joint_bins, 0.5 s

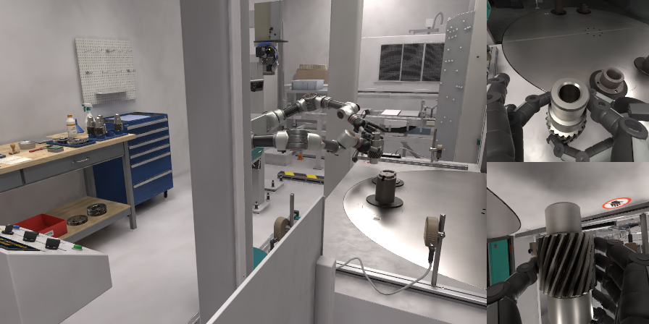R joints 97 6 -110 75 46 -14 -28, 768 180 108, 55 73 -41, -80 60 0, 65, tips 0 -43 145, 23 39 146, 0 40 146, -23 37 147. L joints 120 43 -120 84 -82 23 -74, 768 186 191, 78 -42 -46, -47 -88 0, 39, tips 0 30 144, 23 -81 144, 0 -26 146, -23 -79 145. Torso joints 587. Base. Camera 880 -1906 608, -38 88 -27, 92 39 -2

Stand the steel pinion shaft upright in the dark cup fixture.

140 133 120 132 142 135 124 102 128 128 128 128 128 128 128 128 128 128 128 128 130 119 132 121 132 134 130 48 128 128 128 128 128 128 128 128 128 128 128 128 128 128 128 128
